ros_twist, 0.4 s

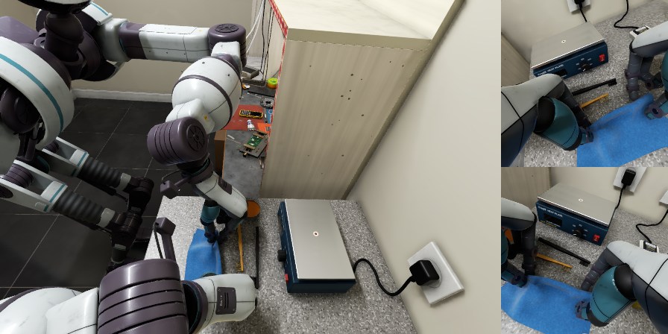R 568 -504 137, -22 27 -94, 98 4 -21, 11, tips 21 36 153, 23 80 155, 8 54 93. L 560 -381 138, -19 -23 -96, -98 -5 21, 0, tips 22 -45 154, 26 -64 155, 9 -56 78. Camera 590 -657 647, 7 71 -70, 100 -3 8

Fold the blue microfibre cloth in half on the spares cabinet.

right_twist: {linear: {x: -0.003, y: 0.000, z: 0.076}, angular: {x: 0.00, y: 0.00, z: 0.00}}
right_gripper: {position: 0.011}
right_thumb: {thumb_x: 0.000, thumb_y: 0.000, thumb_z: 0.000}
right_index: {index_x: 0.000, index_y: 0.000, index_z: 0.000}
right_middle: {middle_x: 0.000, middle_y: 0.000, middle_z: 0.000}
left_twist: {linear: {x: 0.000, y: 0.000, z: 0.000}, angular: {x: 0.00, y: 0.00, z: 0.00}}
left_gripper: {position: 0.000}
left_thumb: {thumb_x: 0.000, thumb_y: 0.000, thumb_z: 0.000}
left_index: {index_x: 0.000, index_y: 0.000, index_z: 0.000}
left_middle: {middle_x: 0.000, middle_y: 0.000, middle_z: 0.000}
